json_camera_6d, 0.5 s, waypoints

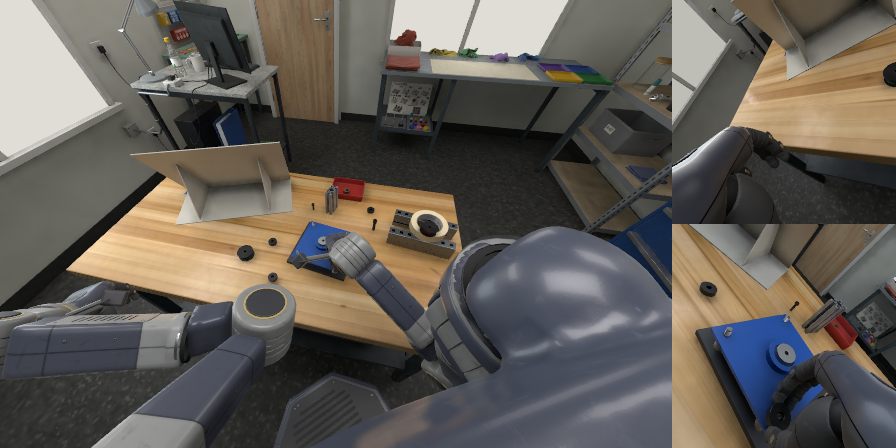R -4 109 659, 0 65 76, -17 -75 64, 21, tips 15 27 124, 24 62 125, 6 63 126, -10 42 56, -22 42 51. L -438 193 485, 0 65 76, 50 66 -56, 73, tips 15 -3 125, 24 -91 126, 6 -91 126, -10 -40 66, -21 -39 60. Base. Head -30 50. Camera 1437, 0 -65 -76
{"right": {"position": [-0.004, 0.109, 0.659], "rotation": [-0.985, 0.128, -0.113, -0.171, -0.752, 0.637], "gripper": 0.021, "thumb": [0.015, 0.027, 0.124], "index": [0.024, 0.062, 0.125], "middle": [0.006, 0.063, 0.126], "ring": [-0.010, 0.042, 0.056], "little": [-0.022, 0.042, 0.051]}, "left": {"position": [-0.438, 0.193, 0.485], "rotation": [0.868, -0.381, 0.319, 0.497, 0.661, -0.562], "gripper": 0.073, "thumb": [0.015, -0.003, 0.125], "index": [0.024, -0.091, 0.126], "middle": [0.006, -0.091, 0.126], "ring": [-0.010, -0.040, 0.066], "little": [-0.021, -0.039, 0.060]}, "base": [0.000, 0.000, 0.000], "head": [-0.518, 0.866]}

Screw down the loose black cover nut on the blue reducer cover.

{"right": {"position": [-0.003, 0.109, 0.658], "rotation": [-0.894, -0.343, 0.289, 0.448, -0.681, 0.579], "gripper": 0.005, "thumb": [0.016, 0.043, 0.120], "index": [0.022, 0.054, 0.122], "middle": [0.006, 0.052, 0.121], "ring": [-0.010, 0.042, 0.056], "little": [-0.022, 0.042, 0.050]}, "left": {"position": [-0.439, 0.193, 0.485], "rotation": [0.868, -0.381, 0.319, 0.497, 0.662, -0.562], "gripper": 0.073, "thumb": [0.015, -0.002, 0.125], "index": [0.024, -0.091, 0.126], "middle": [0.006, -0.091, 0.126], "ring": [-0.010, -0.041, 0.066], "little": [-0.021, -0.039, 0.060]}, "base": [0.000, 0.000, 0.000], "head": [-0.518, 0.866]}
